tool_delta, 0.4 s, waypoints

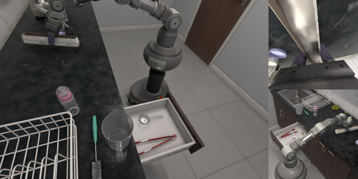R -455 409 714, -42 91 0, -1 0 -100, 48. Camera 759, 6 76 65, 100 -8 0

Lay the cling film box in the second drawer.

R548512408499500498495
